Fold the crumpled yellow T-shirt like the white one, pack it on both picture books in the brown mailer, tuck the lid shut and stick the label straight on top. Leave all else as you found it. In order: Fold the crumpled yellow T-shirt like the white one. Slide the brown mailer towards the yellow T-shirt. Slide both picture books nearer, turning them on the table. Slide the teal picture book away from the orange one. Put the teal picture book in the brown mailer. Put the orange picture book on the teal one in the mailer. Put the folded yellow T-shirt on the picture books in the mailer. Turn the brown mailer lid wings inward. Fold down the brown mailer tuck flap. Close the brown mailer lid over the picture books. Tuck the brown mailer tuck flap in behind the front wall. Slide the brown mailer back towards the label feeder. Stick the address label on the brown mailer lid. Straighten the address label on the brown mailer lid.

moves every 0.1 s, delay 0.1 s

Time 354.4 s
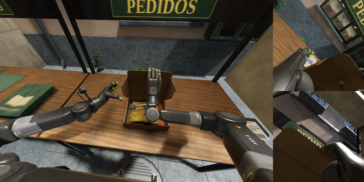C546 R518585359507520598500402520087t515498624i521603624m504596625r487598622l472601604e591593290 L476596343595508529530481406096t515536606i521371607m504369608r488369605l469375583e371580269

Ri500475503r500497500l500490504
Ri500474503l501486505
R502514505498500500500i500475502l501486505
R502514506501500500500i500475502
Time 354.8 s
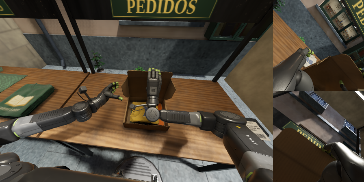C546 R518585359507520598500402520085t515498624i521600624m504596625r487596622l472599605e591593290 L476596343595508529530481406096t515536606i521371607m504369608r488369605l469375583e371580269

R502511506504500500500i499478501r500501500l500488504 L501500502
R502504505507500500500i499489501r500502500l500494502e496500502
R502501503508500499500i500496501l500498501
R502500503508501499500i500500501
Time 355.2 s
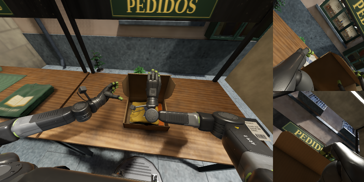C546 R518588360507515599500401515076t515498624i521581627m504596625r487596622l472587610e590594289 L476596343595509529530481406096t515536606i521371607m504369608r488369605l469375583e371580268

R502500503508501499500i500503500l500503499
R502501503508500500500i500504499l500506497
R501501503508500500500i500505499l500506497
R501501503508500500500i500505499l501506497
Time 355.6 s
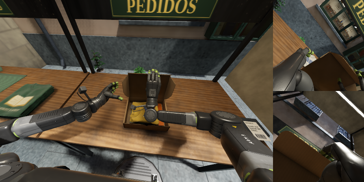C546 R518587361508504600499400504078t515498624i521586627m504596625r487596622l473589609e589594290 L476596343595509529530481406096t515536606i521371607m504369608r488369605l469375583e371580268

R501500503509500499500i500505499l500505497
R502500502508500499500i500505499l500505497
R501500502507500499500
R501500501506500500500i500503500
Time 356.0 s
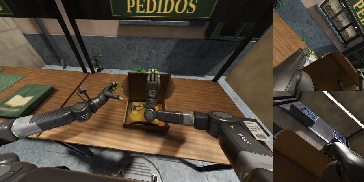C546 R518586362508493599497400493082t515498624i521594625m504596625r487596622l473594607e587595290 L476596343595509529530481406096t515536606i521371607m504369608r488369605l469375583e371580268

R501500501505500500500
Rl499503498
hold
Rl499504498
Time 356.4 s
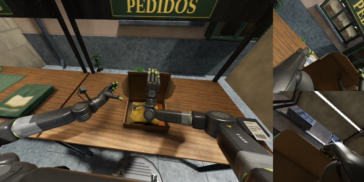C546 R518586362507487599497401487084t515498624i521598625m504596625r487596622l474595607e586595291 L476596343595509529530481406096t515536606i521371607m504369608r488369605l469375583e371580268

Ri499498500l499504498
Rl498505498
Ri500497501
Ri500497501l498502499
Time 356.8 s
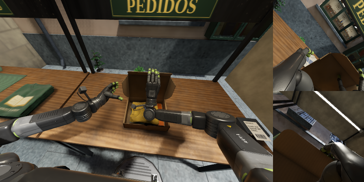C546 R518586362507487599497401487084t515498624i521598625m504596625r487596622l473597606e586596291 L476596343595509529530481406096t515536606i521371607m504369608r488369605l469375583e371580268

R501500499i500496501l500499501
R501502498499500500500i500495501
R501504497497500500500l501498501
R501507495495500500500i500495501
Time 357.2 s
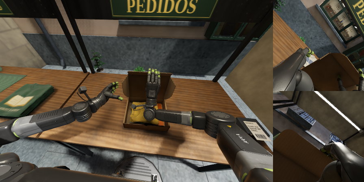C546 R518586362508487599497401487085t515498624i521598625m504596625r487596622l472598606e586596291 L476596343595509529530481406096t515536606i521371607m504369608r488369605l469375583e371580268

R501509493493500501500i500494501
R500511492493500501500e503502497
R500511492492500501500i500493501
R500512492491500500500i500492501
